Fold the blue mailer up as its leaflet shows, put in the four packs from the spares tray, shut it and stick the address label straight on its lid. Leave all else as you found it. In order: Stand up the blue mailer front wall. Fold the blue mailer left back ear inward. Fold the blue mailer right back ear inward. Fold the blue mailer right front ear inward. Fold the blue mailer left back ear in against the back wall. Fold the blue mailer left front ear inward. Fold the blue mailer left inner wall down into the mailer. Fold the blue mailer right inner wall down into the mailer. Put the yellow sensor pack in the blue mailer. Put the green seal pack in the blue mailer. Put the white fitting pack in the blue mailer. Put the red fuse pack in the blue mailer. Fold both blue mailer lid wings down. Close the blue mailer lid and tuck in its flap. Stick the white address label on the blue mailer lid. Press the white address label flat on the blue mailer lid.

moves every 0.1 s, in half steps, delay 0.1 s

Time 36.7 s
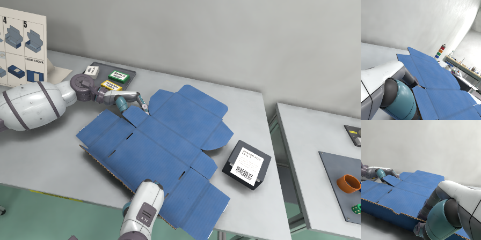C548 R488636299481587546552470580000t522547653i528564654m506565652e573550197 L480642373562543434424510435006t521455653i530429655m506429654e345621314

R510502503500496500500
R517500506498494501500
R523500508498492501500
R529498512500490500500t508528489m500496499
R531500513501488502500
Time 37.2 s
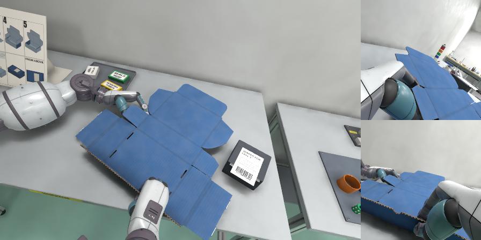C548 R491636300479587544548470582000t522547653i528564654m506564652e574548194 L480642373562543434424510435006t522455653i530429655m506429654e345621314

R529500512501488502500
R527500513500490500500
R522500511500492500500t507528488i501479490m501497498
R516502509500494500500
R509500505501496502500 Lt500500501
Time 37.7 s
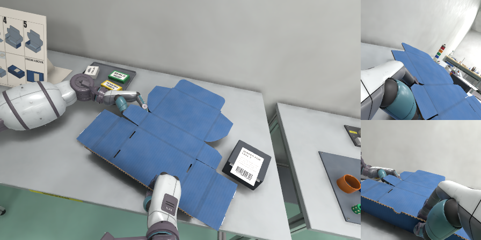C548 R498636303475587542541470586000t522547653i529564654m506564653e575546187 L480642373562543434424510435006t522455653i530429655m506429654e345621314

R503500503t506528488i500481491
hold
Ri501479490
Ri503477489 Lt500500499
R497502499 L503500503
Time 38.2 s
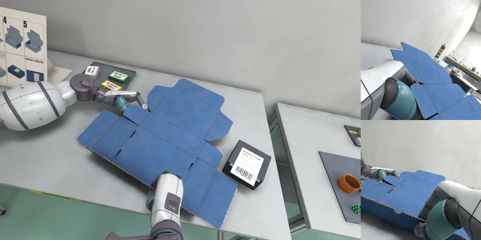C548 R498636303474587542540470587000t521548653i526565654m506565653e576546185 L480642373562543434424510435006t522455654i530429655m506429654e345621314

R495500498i502478490 L507500508
R488500496t505527489i500480491 L513498512i500499499
R485500495 L517498517t499500500
R485500495 L517498517
R485500495i495484493m500497499 L517500515
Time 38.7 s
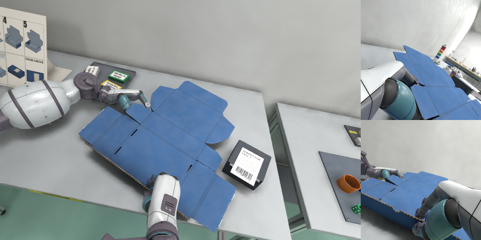C548 R496636302474587542541470586000t526547653i534565655m506564652e575546186 L483642376562543434424510435006t521455653i530429654m506429654e349621315

R488502496t500528488i494485493 L513498512i500499501
R490502497t500526490m500498500 L509498512
R494500502495500498500t502511496i501492497m500499499 L507500508
R496498506490504497500t503499500i504499500m500500499 L503500503t501500500
R497496510486506497500t502499500i503499500
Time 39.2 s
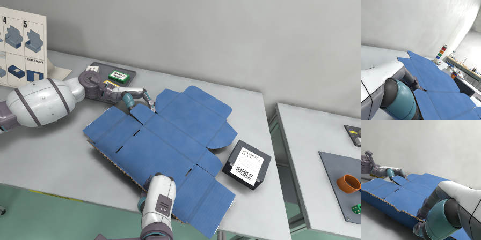C548 R494636302475588541541471587000t524547653i531566655m506564652e575546189 L486642378562543434424510435006t521455653i530428655m506429654e354620316

R499494509485508495500
R498494507485508495500t500501500i501500500m500501501 Li500501500
R498496507485508495500
R498496507485508495500t500498499i501504499m500505500
R499494509485508495500t499500499i500506499m500502500
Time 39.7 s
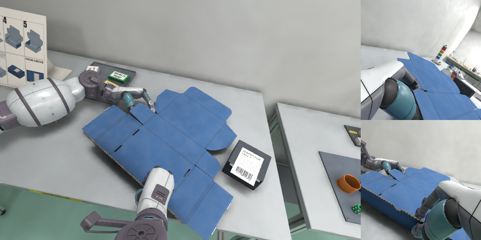C548 R494635304480593531546481587002t526543654i534567655m506565653e572538198 L485642378562543434424510435006t521455653i530428655m506429654e354620316

R498496512487506494500t498498499i500508499m500504501
R496500512489502494500i498504500m500504501 L500500500
R496502512491500493500t498495500i497504500m500508501
R497500514491500493500t498498500i497501500m500505501
R498500516491500493500t498496500i498504500m500507501e485484532
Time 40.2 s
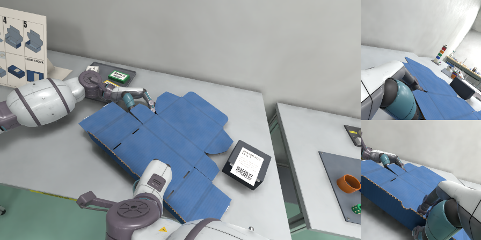C548 R493635306486596522548487587014t523540653i532575654m506573653e568530207 L486642378562543434424510435006t521455653i530429655m506429654e354620316

R497502514490498491500i499502501m500503501e488494529
R497504514491498493500t499495500i499505500m500506500e491502525
R497504514491500493500t499498500i499502500m500502500e491504525 Le497500503
R497502514491500493500t500496500i500504500m500505500e490504523
R496504512491498493500t500498500i500502500m500502500e490506523
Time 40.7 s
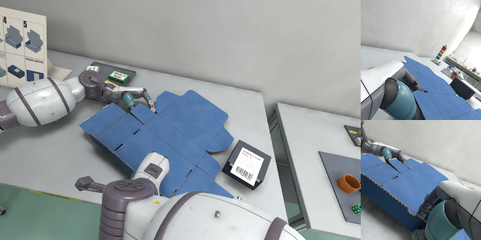C548 R493636309492599514547491588024t521535653i530579654m506580654e564528215 L486642378562543434424510435006t521455653i530429655m506429654e354619316

R496498517493498492500t500495500i500505500m500505500e490502523
R497502514491500493500t500493500i500507500m500507500e489506526
R496514512489500494500t500489500i500510500m500509500e491516525
R498516518490500496500t500489500i500511500m500510500e492516523
R497526514488500498500t500489500i500511500m500511500e494522522 Le502498499
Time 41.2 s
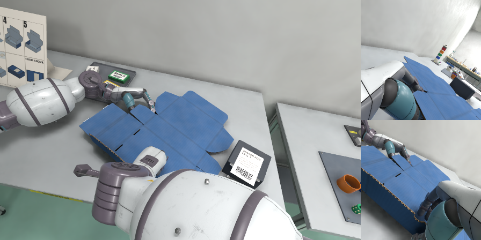C548 R492637313498600505546496589045t521525653i530590654m506590654e562530221 L486642378562543434424510435006t521455653i530429655m506429654e354620316

R497524514488500498500t500490500i500511500m500511500e494524522
R498520512491498499500t500489500i500512500m500511500e496524517 Le506490498
R502524506494500500500t500489500i500515500m500511500e502534506
R504510511498500501500t500489500i500517499m500513500 Le504488499
R506524504496500501500t500489500i500519499m500516500e501520504
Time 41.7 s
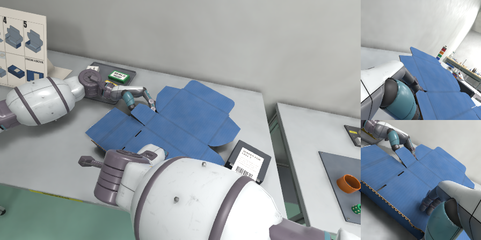C548 R492642316499600498546502589078t521508653i530606654m506606654e561536225 L485641379562543434424510435007t521455653i530428655m506429654e354620317

R506516510496500501500t500491500i500521498m501517500
R506528504493500503500i500516498m501515500 Li500503500
R505520507m501514500 Li500504499
Ri500495501m500516501 Li500505499
R503516501i500490502m500517501
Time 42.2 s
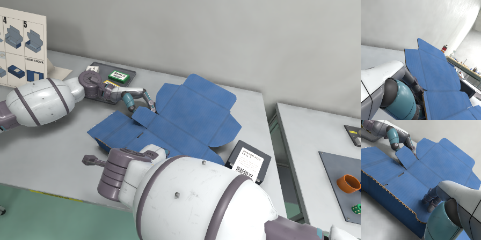C548 R493644317499600497546503589104t521497653i530629652m506614653e560538226 L485642378562543434425509435007t521455653i529426656m506429654e354620317

Li501505498
Rm500516501
Rm500515501 Li501506498
Ri500499500m500514501
hold
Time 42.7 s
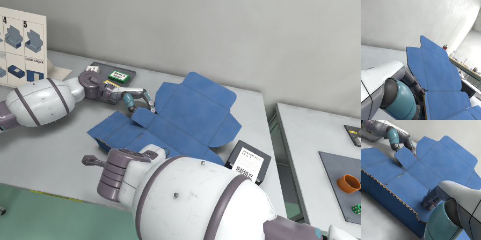C548 R493644317500600497545502589102t521497653i530619654m506620654e560538227 L485642378562543434424509435007t521456653i530428655m506429654e354620317

Rm500512501 Lt501499500
Rm499511501
Rm499510501
Rm499508500 Li500505498
Rm499507500
